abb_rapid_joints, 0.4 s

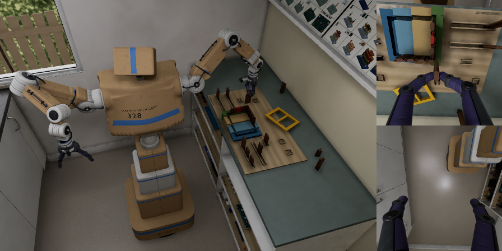R joints -8 133 18 136 -60 31 65, 254 -380 269, 0 0 -100, 0 100 0, 126, tips 0 -74 146, 0 74 147. L joints 25 138 -104 96 -19 37 72, -78 682 190, -1 0 -100, -100 -8 1, 6, tips 0 6 145, 0 -16 146. Torso joints 585. Base. Camera 1193 -68 1390, -67 18 -72, 27 96 -1
T_ROB_R: MoveAbsJ [-8.4,132.7,17.5,136.0,-59.7,31.3,64.9], vmax, fine, tool0;
T_ROB_R: g_MoveTo 126.1;
T_ROB_R: Set_thumb [0.0,-74.4,146.1];
T_ROB_R: Set_index [0.0,73.6,146.7];
T_ROB_L: MoveAbsJ [25.2,138.4,-104.3,96.4,-19.2,36.7,71.7], vmax, fine, tool0;
T_ROB_L: g_MoveTo 5.6;
T_ROB_L: Set_thumb [0.0,6.4,145.0];
T_ROB_L: Set_index [0.0,-15.9,145.8];
Set_torso [584.7];
Set_base [0.0,0.0,0.0];

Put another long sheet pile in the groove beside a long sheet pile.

T_ROB_L: MoveAbsJ [20.2,137.6,-100.0,98.7,-16.0,35.8,59.2], vmax, fine, tool0;
T_ROB_L: g_MoveTo 0.0;
T_ROB_L: Set_thumb [0.0,-11.5,134.8];
T_ROB_L: Set_index [0.0,14.3,130.4];
Set_base [0.1,0.0,0.0];
